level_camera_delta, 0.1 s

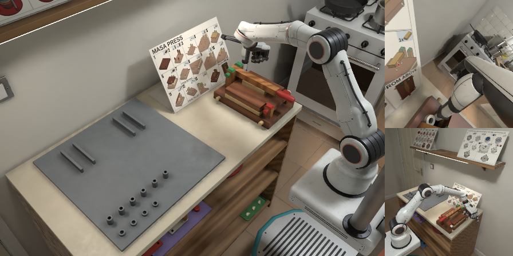R 293 1009 1436, 4 100 -2, 52 0 85, 96, tips 21 -13 176, 21 146 177, 9 62 105, -14 57 94, -30 55 85. Base. Camera 1070, 0 71 71, 100 -1 0

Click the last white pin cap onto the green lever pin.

R498500500t500500500i500500500m500500500r500500500l500500500 B500500500
